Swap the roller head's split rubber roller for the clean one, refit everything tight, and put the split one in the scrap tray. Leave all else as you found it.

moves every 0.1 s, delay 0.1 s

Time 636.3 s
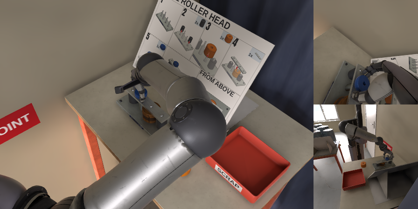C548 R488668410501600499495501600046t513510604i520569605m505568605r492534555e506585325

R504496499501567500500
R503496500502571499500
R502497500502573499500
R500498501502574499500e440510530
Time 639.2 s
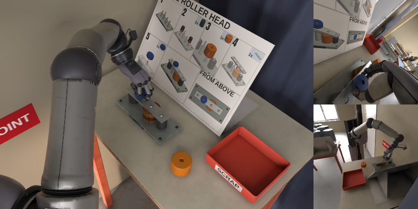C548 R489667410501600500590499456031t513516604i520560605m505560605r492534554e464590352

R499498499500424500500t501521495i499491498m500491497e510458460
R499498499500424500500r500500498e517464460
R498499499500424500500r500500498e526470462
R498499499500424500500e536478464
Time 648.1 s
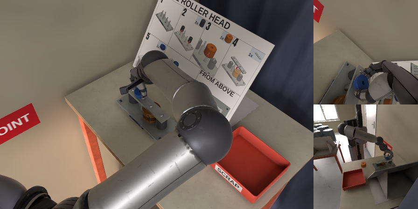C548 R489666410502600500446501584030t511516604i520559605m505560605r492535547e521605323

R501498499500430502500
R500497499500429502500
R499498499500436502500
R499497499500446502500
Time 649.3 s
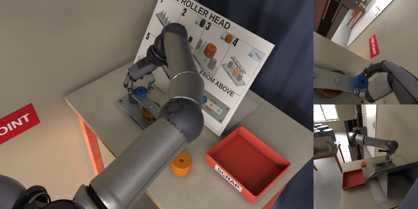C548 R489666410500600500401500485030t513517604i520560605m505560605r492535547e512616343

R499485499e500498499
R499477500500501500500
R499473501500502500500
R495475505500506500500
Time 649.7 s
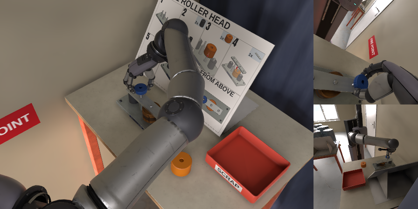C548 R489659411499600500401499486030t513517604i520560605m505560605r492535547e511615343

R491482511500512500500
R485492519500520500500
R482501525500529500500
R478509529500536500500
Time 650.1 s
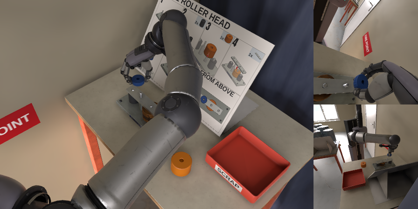C548 R486657415500600500400500504030t513517604i520560605m505560605r492535547e510613344

R476513531500540500500
R476516531500543500500
R477518530501544500500
R479520528501545500500e496490500
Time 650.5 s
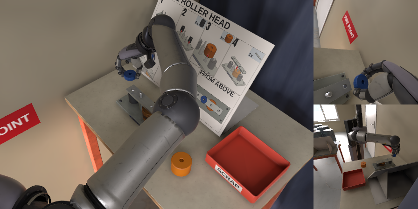C548 R479661425500600499411500546030t513517604i520560605m505560605r492535547e509611344

R480521527501545500500
R481525525501545500500
R481528524501544500500
R483534520501542500500
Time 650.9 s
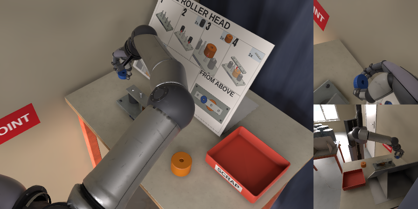C548 R473670434500600499448501585030t513517604i520560605m505560605r492535547e505606346

R487536516501539500500
R493534510501531500500
R498529505501522500500
R500521502501513499500
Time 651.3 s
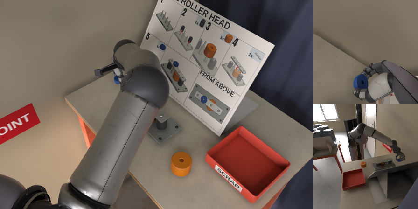C548 R471680437500600499476501597030t513517604i520560605m505560605r492535547e493601351

R501514500
R500508500
hold
hold
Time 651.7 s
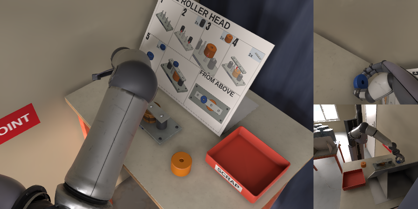C548 R471684438500600500482500598030t513517604i520560605m505560605r492535547e489601352

hold
hold
Re506504499
Re511507498
Re515510497
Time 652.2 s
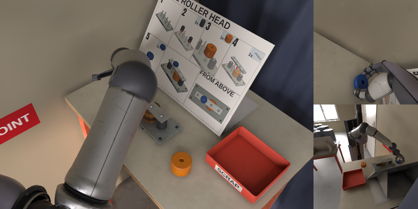C548 R471684438500600500481500598030t513517604i520560605m505560605r492535547e490601352

Rt502516496i498492498m500493498r500501500e515511497
Rt501506499i499497499m500497499
Rt500499500i500501500m500501500r500499500
Rt500498500i500502500m500502500r500499500
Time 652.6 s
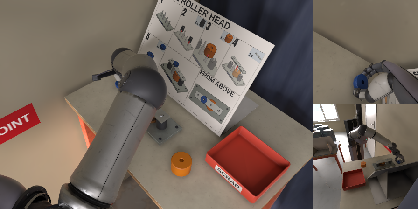C548 R471684438500600500482500598033t514516604i520561605m505561605r492536547e494604352

Rt500497500i500503500m500503500
Rt500497500i500504500m500504500
Rt499494500i500507500m500506500r500499503
Rt499496500m500505500r500499504
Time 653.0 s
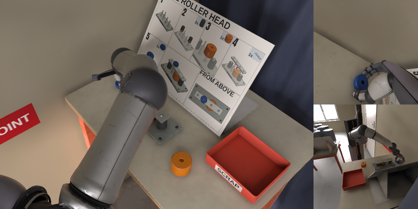C548 R471684438500600500482500598042t513511604i520566605m505566605r492535548e494604352

Rr500499506
Rr500499505
Rm500501500r500500504
hold
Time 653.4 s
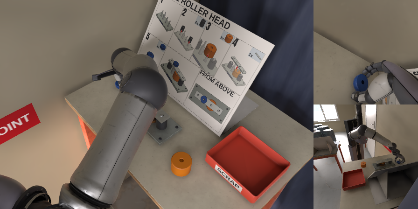C548 R471684438500600500482500598047t513509604i520569605m505569605r492534555e494604352

R499497499
R498489499
R498480499500501500500
R500469496500507500500
R503462492501514500500
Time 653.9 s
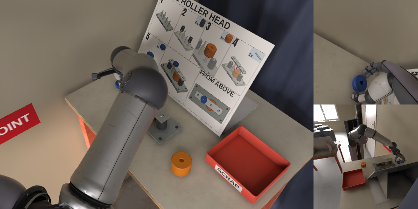C548 R471681438500600500482500598048t513509604i520569605m505569605r492534555e494602350

R507462485500521500500e483459482
R511466480500524500500
R515474476500526500500
R519481474500526500500
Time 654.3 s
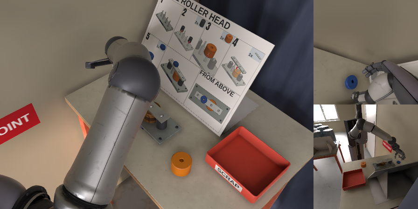C548 R473670433500600500503500600048t513509604i520569605m505569605r492534555e488589344

R520486472500526500500
R520489471500526500500
R520492471500527499500
R521493471500527499500
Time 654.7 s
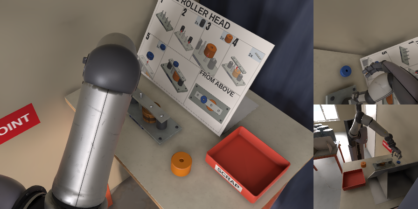C548 R479665425500600500530500595048t513509604i520569605m505569605r492534555e479579339

R522494470500527499500e477483485
R522495468500526500500
R523499467500526500500
R523503467500525500500
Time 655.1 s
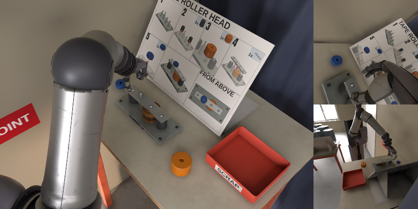C548 R486664415500600501556500583048t513509604i520569605m505569605r492534555e472574334

R520508472500522499500
R515513478500517499500
R509518487499511499500
R505520494
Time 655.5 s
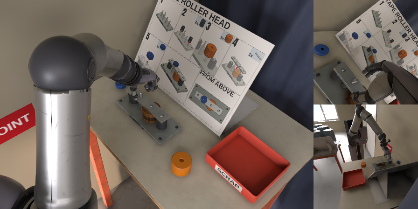C548 R492667407501600501574499568048t513509604i520569605m505569605r492534555e465573334

R501516498
R500510499500501500500
hold
hold
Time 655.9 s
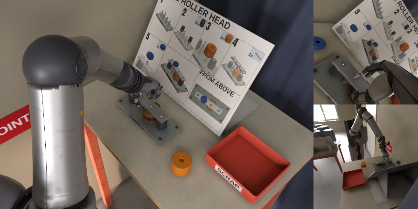C548 R493671406501600500576499565048t513509604i520569605m505569605r492534555e463575337

hold
Rt500504500i500497500m500497500
Rt500505500i500495500m500495500
Rt500505500i500495500
Rt500504500i500495500m500495500
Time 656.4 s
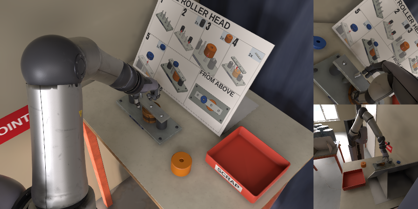C548 R493672406501600500576499565041t513513604i520566605m505566605r492534555e462575337

Rt500504500i500495500m500495500
Rt500504500i500495500m500495500
Rt500504500i500495500m500495500
Rt500504500i500495500m500501500
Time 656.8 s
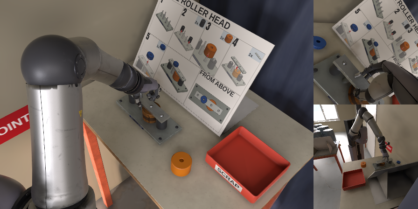C548 R493672406501600500576499565031t513517605i520560605m505561605r492534555e462575337

Ri500499500m500499500
Rt500509498i499496499m500496499r500500499
Rt501510498r500500497
Rt501512497i499493498m500493498
Rt501512497i499492498r500500498
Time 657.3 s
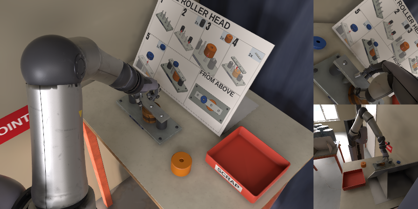C548 R493672406501600500576499565028t513519604i520559605m506560605r492534552e462575337

Rt501513497m499493498r500500498
Rt501514497i499492498m499493498r500500498
Rt501516496i499491498m499492498r500500498
Rt501517496r500500498
Rt502518495i499490497m499491497r500501498
Rt502519495
Rt502518495r500501498
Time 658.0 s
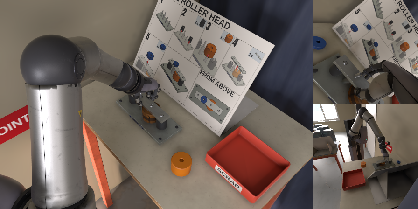C548 R493672406501600500576499565027t513519604i520558605m505558605r492535548e462575337

Rt502521494i499489497m499490497
Rt502522493i499488497r499501499
Rt502523493m500490497
Rt502518496i499490498m500492498
Rt502517496m500493498e505500499
Re515499498
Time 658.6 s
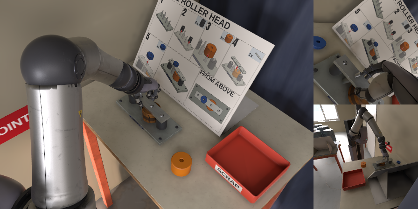C548 R493672406501600500576499565027t513519604i520558605m505558605r491536547e462575337

Ri499491498e528499496
Re539500494
Re547503493
Rt502520494i498489497m499492497e552507493
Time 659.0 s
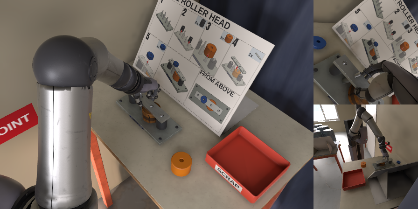C548 R493672406501600500576499565027t513519604i520558605m505559605r491536547e472575335

Rt502522494i498488497m499490497e556512493
Rt502524492i498487496m500489496e557517493
Re557522493
R500495500e547520492
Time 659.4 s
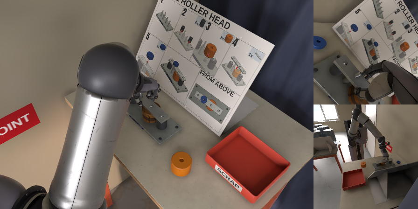C548 R493672406501600500576499565026t513519604i520558605m505558605r491536547e489579333

R500487500m499490497e531512490
R499478499t502520494i499489497m499491497e516502488
R497471498t501517496i499491498m499493498e510497485
R494471494e507495484
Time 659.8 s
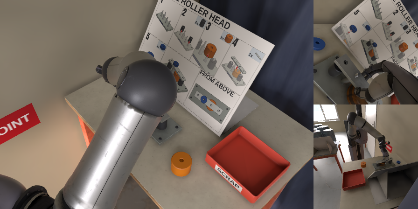C548 R493668406501600500576499565026t513519604i520558605m505558605r491536547e497582329

R491477489e505494484
R485487481t502518495i499490497e501491485
R479497472t502521494i499489497m500491497e498490486
R472508465t502523493i499487497m500490497
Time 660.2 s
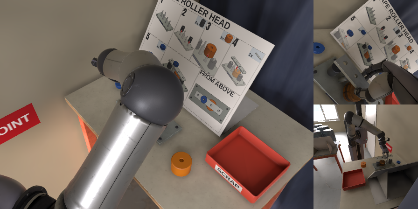C548 R490662401501600500576499565027t512519604i520558605m505558605r491536547e498579325

R465518460t502524492i499487496m500490496
R461525464
R459530475
R462533488e477504529
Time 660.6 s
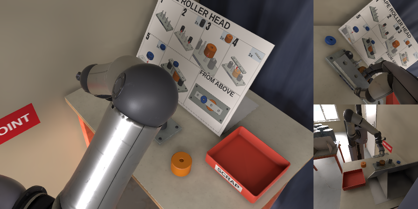C548 R480667391501600501576499565026t512519604i520558605m505558605r491536547e493576325

R467537498e475509536
R476537503e476511534
R486533504
R493526503
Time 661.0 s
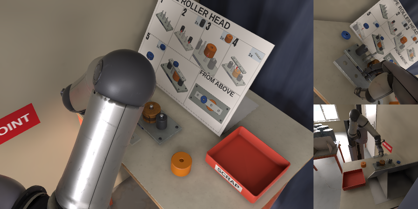C548 R470680390501600500576499565026t512519604i520558605m505558605r491536547e486579335

R497519501
R498512500
hold
R499502499
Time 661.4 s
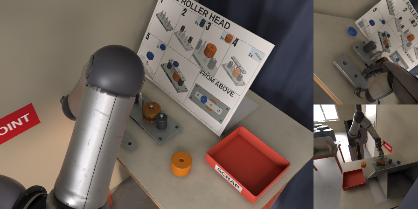C548 R469685390501600500576499565026t512519604i520558605m505558605r491536547e484582339

hold
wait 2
Rt503518495i499490497m500492497
Rt501506499i500497499m500497499
Rt500499500i500501500m500501500
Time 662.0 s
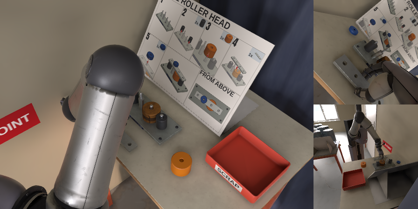C548 R469685390501600500576499565027t512519604i520558605m506558605r491536547e484582339

R500499499t499498500i500502500m500502500
Rt500498500i500503500m500503500
Rt500497500i500504500m500504500
Rt500489500i500511500m500511500r500499504
